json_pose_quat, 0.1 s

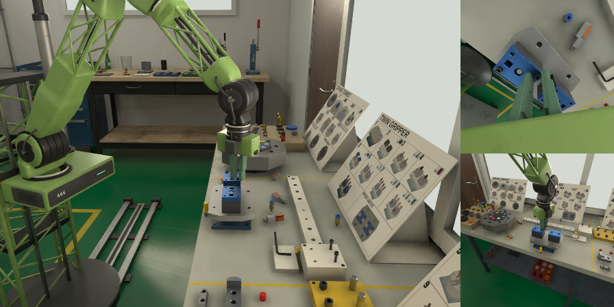R 832 -14 110, 0 0 -100, 98 -17 0, 16. Camera 1154 -875 535, -35 87 -35, 93 37 0
{"arm": {"position": [0.832, -0.014, 0.110], "rotation": [0.001, 0.766, 0.642, 0.001], "gripper": 0.016}}

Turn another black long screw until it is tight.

{"arm": {"rotation": [0.003, 0.647, 0.762, 0.000]}}
